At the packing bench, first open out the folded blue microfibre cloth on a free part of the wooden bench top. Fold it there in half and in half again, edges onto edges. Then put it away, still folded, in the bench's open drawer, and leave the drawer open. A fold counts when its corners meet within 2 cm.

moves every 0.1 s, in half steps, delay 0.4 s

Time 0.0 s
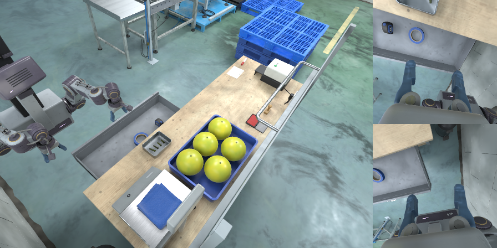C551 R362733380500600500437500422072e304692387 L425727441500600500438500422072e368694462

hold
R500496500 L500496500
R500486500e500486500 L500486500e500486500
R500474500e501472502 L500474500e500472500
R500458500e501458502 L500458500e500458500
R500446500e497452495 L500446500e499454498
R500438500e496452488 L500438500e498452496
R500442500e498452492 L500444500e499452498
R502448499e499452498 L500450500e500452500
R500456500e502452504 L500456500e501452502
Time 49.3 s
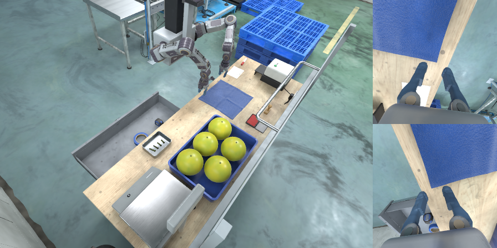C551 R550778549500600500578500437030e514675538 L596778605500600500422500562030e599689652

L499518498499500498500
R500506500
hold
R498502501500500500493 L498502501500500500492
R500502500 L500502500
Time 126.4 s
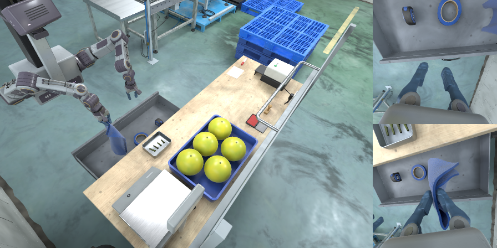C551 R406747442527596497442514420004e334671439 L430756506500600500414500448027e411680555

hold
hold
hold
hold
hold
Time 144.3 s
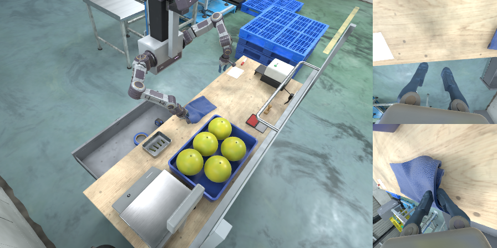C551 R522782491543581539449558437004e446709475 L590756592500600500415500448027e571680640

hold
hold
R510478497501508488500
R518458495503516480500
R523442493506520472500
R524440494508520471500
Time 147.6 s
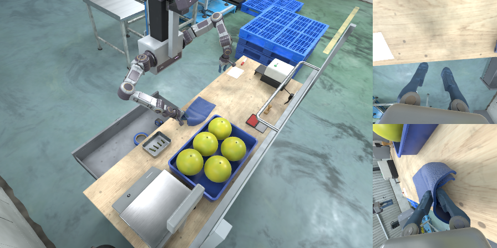C551 R522778487571563531456574449004e430714477 L590756592500600500415500448027e571680640

R479534502506470529500
R490524498504480521500
R497510499501490511500
hold
hold
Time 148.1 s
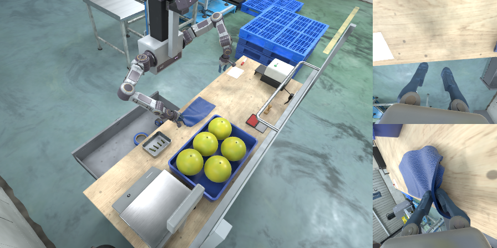C551 R514784490560569540455571446004e431715477 L590756592500600500415500448027e571680640

hold
hold
hold
hold
hold
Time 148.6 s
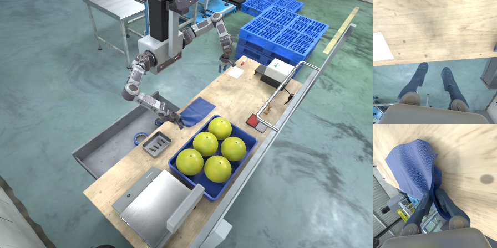C551 R513788490547574548453567442004e437714476 L590756591500600500415500448027e571680640

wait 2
R499498498500500500510 L489508479494496496503
R495496496500500500522 L477518456487490493505
R494492492 L468524442485488492500
R490488489 L466524439483486493505
R486484482 L468524438482486491500
R480480474 L468524438480486492500
R476474470 L468524438480486492500
R475466468498500501500 L468522438480486492504
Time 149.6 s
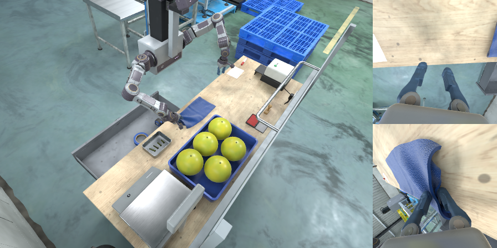C551 R512787489547574548453567443017e436714476 L586758585504600495417500444032e571681639

R480444470487500505500 L469522440481486489500
R487422471472500507500 L468522438481486489500
R495400473456498511500 L468524438482486491500
R502390477448496513500 L468524438480486492503e506520445
R506394481446490512500 L469524440480486492500
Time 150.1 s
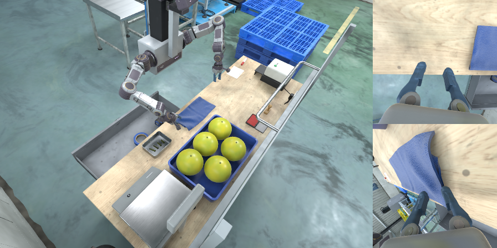C551 R507782484548574548453567442026e432711476 L579764571512598482424497435037e573683632

R510404488449484510500e521452502 L469522440482486491500
R516414496450472508500 L469522440482486491500
R523420502452462507503 L468522438481486489504
R529426508451452505500e543428514 L468522438481486489500
R529436512454448506500e540424520 L470522441482488491500
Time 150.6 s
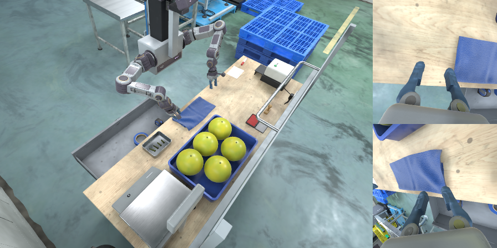C551 R506761478541588523451542424026e428701478 L572769557521593470431493428040e574686619

R521458510468462503500e525444519 L478516462488492495500
R510480506 L488508481
R504494503
hold
hold
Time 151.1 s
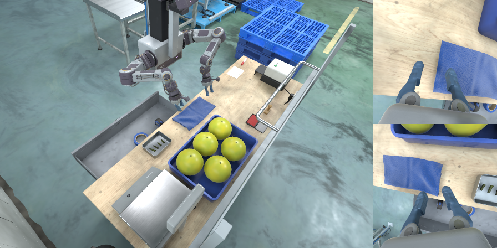C551 R511743478534594498476507403029e436688480 L565774543532586461439488422044e571690603

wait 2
L501500502
L504500503 B500499500
L505500504 B500497500
L505500506 B500496500
L506500508 B500495500
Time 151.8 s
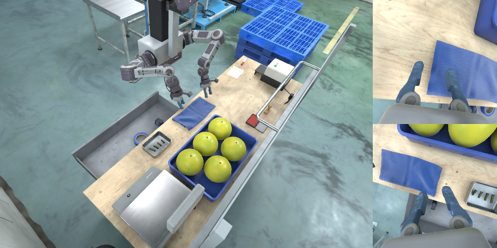C551 R512740479534594495484500401029e438684481 L564775541533585460440486421044e570691600

L510500511 B500494500
L511500512 B500493500
L512500514 B500492500
L514500518 B500490500
L516498519 B500489500
